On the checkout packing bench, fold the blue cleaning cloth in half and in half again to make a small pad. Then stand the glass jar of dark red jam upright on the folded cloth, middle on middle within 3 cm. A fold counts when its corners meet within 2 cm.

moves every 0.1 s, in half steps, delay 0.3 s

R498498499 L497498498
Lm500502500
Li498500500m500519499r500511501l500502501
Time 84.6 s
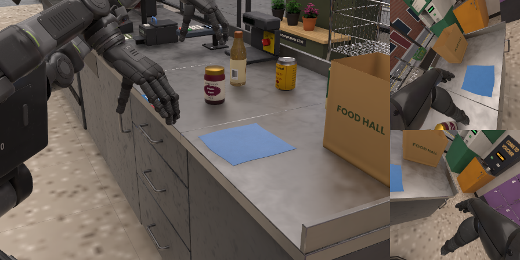C524 R475581458500600500593500464096t515488623i521606624m504606625r487607622l472604602e423544394 L504571562500600500407500536096t515512623i521394624m504394625r487393622l472396602e430563612

R497498498 L498496499i496500500m500544485r500542494l502524507
Li495500500m502556462r502564467l506554496
Lm502543456r503553448l507562468
Li498500500m502519467r502525453l504539454
Lr501504475l501512464
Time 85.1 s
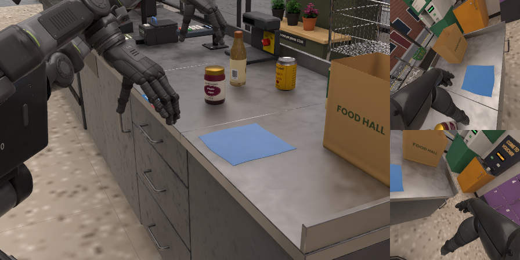C524 R475581458500600500593500464096t515488623i521606624m504606625r487607622l472604602e423544394 L504571562500600500407500536081t515512623i518394624m504437611r488435615l474421609e430563612

Lm500501494l501500483
Lm500500496r500500497l501500495
Rm500498500 Ll501500497
Ri498500500m500481499r500489501l500498501 Ll500500498
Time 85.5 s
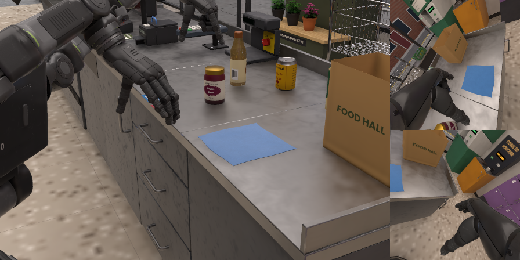C524 R475581458500600500593500464096t515488623i521606624m504606625r487607622l472604602e423544394 L504571562500600500407500536072t515512623i516395624m506456578r490460568l478461563e430563612

Ri496500500m500456485r500458494l502476507
Ri495500500m502444462r502436467l506446496
Rm502457456r503448447l507438468
Ri498500500m502481467r502476454l504461454
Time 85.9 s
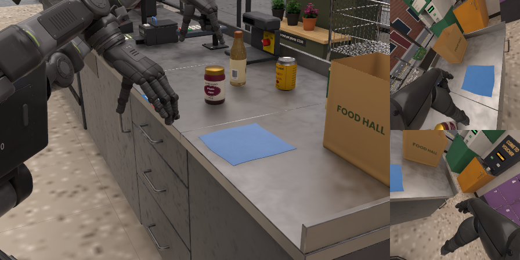C524 R475581458500600500593500464093t515488623i519606624m504586623r487592623l472599605e423544394 L504571562500600500407500536072t515512623i516395624m506456575r490460566l479461560e430563612

Rr501496475l502487462
Rm500499493r500500493l500501484
Ri499499500m500500496r500500496l501500495
R508506507503498499500t500506501i499494501r500500498l501500497 L502506497498496499500t500494501i499505501
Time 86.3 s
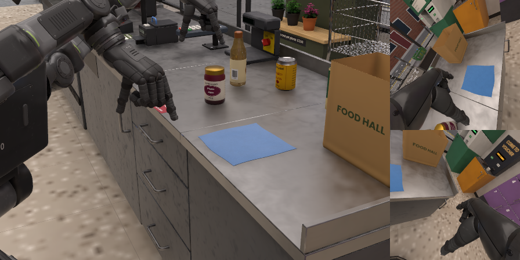C524 R475581458500600500593500464072t515488623i516605624m506544579r490540570l478539566e423544394 L504571562500600500407500536072t515512623i516395624m506456575r490460566l479461560e430563612

R525516516506498497500t500511501i500489501 L507520495497490498500t500489501i499511501
R548528529512496495500t500512501i500486501l500500499 L513536493496482500500t500488501i500511501
R567538540517494494500t500513500i500487500 L518550492493476501500t500487500i500512500
R577546546520494493500t500513500i500487500 L521558491491472500500t500493501i500507501m500500499
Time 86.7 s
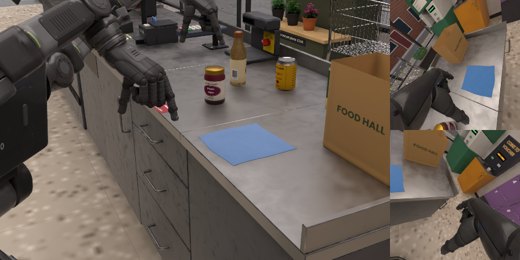C524 R477583460500600502594500465063t515493624i515599625m506544575r490540566l479539560e424545395 L505573561500600499406501533064t515507624i515400625m506456575r490460566l478461560e431565613

R578550549520494493500t500513500i500488500 L524560490489470499500t500479500i501522500m500500497r500499498l500499498
R578548549520494493500t500503500i500498500 L523558492491470500500t500496500i500504500m500500499r500499500l501500500
R578546549520492493500t501513499i501489499m500500498r500500499l500500499 L521558491491470500500t501483499i501515499m500500499r500499498l501500499
R578548549520494493500t500501500i500497500m500500499r500501500l501500500 L520558488491472500500t500508500i500491500m500500502r500500501l500500501
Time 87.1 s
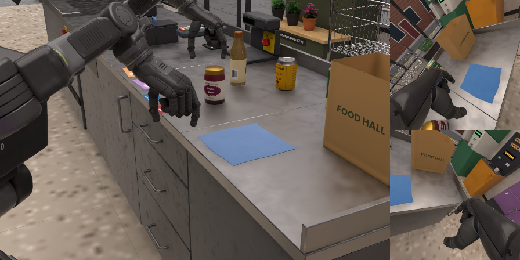C524 R492592470503599514595501469039t515509624i515582625m506544575r490540566l479539560e431554400 L510584560501600493401502515043t515493625i515414626m506456574r490460566l478461559e434575613

R578550549520494493500t500503500i500496500 L522562489491472500500
R576550548520494493500t500504500i500496500 L523562492491472500500l500500501
R575552547519494490500t501520497i502481496m500500498r500500498l500500498 L521564491491470500500
R575556547518494492500t500501500i500501500m500500501r500499500l499500500 L522566489491470500500t500501499
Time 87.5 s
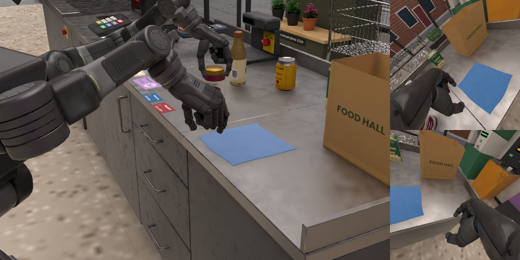C524 R509602481505596528596502473030t515515624i515576625m506544574r490540566l479539560e438565407 L515597558503599486400503494038t515489625i516417626m506456574r490460566l478461559e440590611

R573560546517496494500t499497501i499506501l500500501 L523570488492470498500
R572562543516496493500r500500501l500500501 L525574489492472498500
R569564544516496493500 L524576490491474500500
R560558536513496493500t500499500 L521568491493476501500
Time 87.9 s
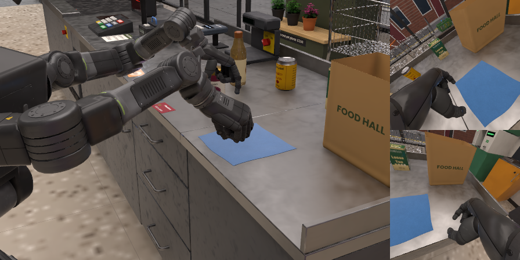C524 R524614491507591540598502478022t515521624i516572625m506544574r490540565l478539559e443576418 L520611556507598481404502473044t515493624i516413626m506456575r490460566l479461560e442599609

R547546531510498494500 L517554491496482500500
R528524516 L508530493497490498500
R510508506 L500510496498496499500
L497498498
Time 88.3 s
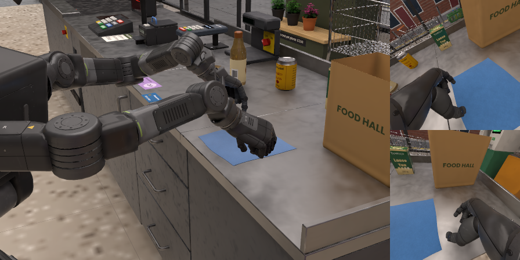C524 R537626500509587548598501481027t515518625i515576626m506544574r490540566l478539560e445586432 L525625554511597477409500458044t515493624i516413626m506456575r490460566l479461560e444607606

hold
L498498499
hold
hold
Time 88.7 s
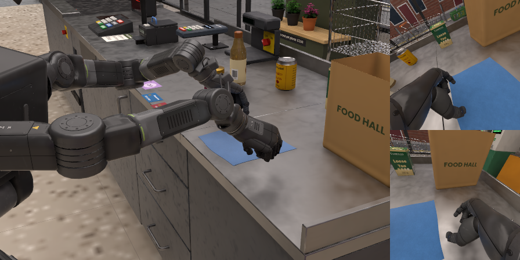C524 R539627501510587549598500481027t515518625i515576626m506544574r490540566l478539560e445587434 L525627554511597477410500456044t515493624i516413626m506456575r490460566l479461560e444608605

R496496500
R494494499 L496494500
hold
hold
hold
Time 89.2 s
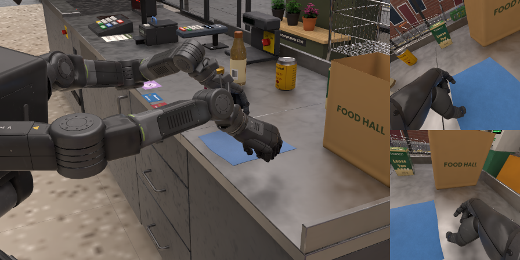C524 R539627501510587549598500481027t515518625i515576626m506544574r490540566l478539560e445587434 L526627554511597477410500456044t515493624i516413626m506456575r490460566l479461560e443608605

hold
L498500499
L497504498
L497508498
L497508496
L497508496
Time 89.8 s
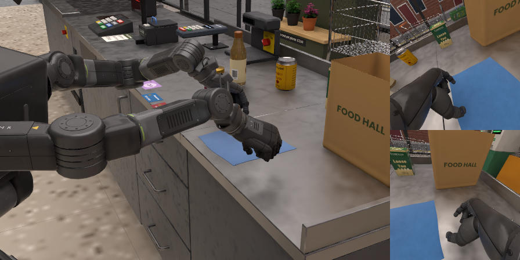C524 R539627501510587549598500481027t515518625i515576626m506544574r490540566l478539560e445587434 L525627554511597477410500456044t515493624i516413626m506456575r490460566l479461560e443608606

L497508498
L497508498
L497508498501498498500
L497510498
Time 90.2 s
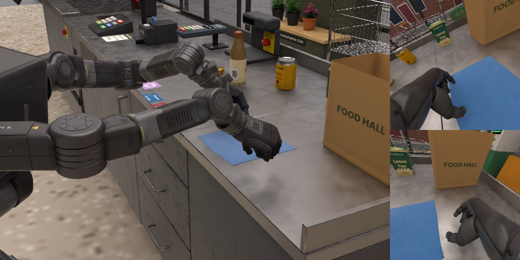C524 R539627501510587549598500481027t515518625i515576626m506544574r490540566l478539560e445587434 L525630554511597477410500456044t515493624i516413626m506456575r490460566l479461560e443609606

L497510498e496498503
L498508499
L498508499
L498506499
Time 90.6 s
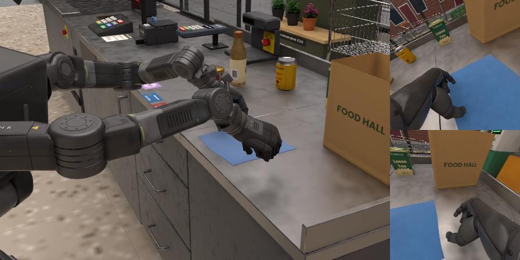C524 R539627501510587549598500481027t515518625i515576626m506544574r490540566l478539560e445587434 L525632554512597477410501455044t515493624i516413626m506456575r490460566l479461560e442610606

L498504499
L498504499
L498506499
L498504499
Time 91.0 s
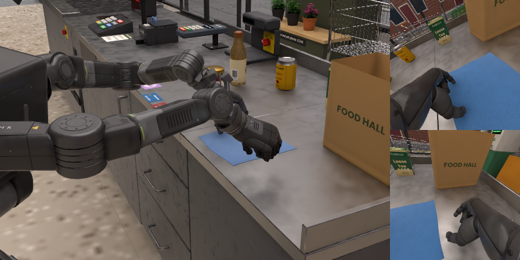C524 R539627501510587549598500481027t515518625i515576626m506544574r490540566l478539560e445587434 L525634554512597477411501455044t515493624i516413626m506456575r490460566l479461560e441610606

L496506500
L498498499i499499499
hold
Lt499501501
